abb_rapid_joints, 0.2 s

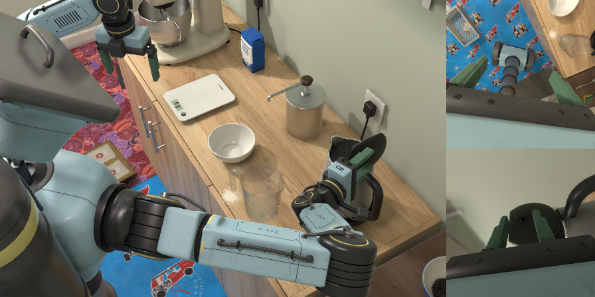R joints 30 90 -71 112 -37 -64 34, 442 -577 1092, 87 -49 -3, -9 -9 -99, 42. L joints 101 8 -70 82 98 -112 78, 422 -7 1284, 0 0 -100, 0 -100 0, 110. Torso joints 405. Camera -395 -546 2056, 62 25 -75, 30 -95 -7
T_ROB_R: MoveAbsJ [30.4,89.9,-70.8,112.4,-37.1,-63.8,33.6], vmax, fine, tool0;
T_ROB_R: g_MoveTo 42.1;
T_ROB_L: MoveAbsJ [100.9,7.6,-70.1,81.9,98.4,-112.4,77.9], vmax, fine, tool0;
T_ROB_L: g_MoveTo 110.0;
Set_torso [404.8];

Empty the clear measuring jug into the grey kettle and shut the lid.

! wait
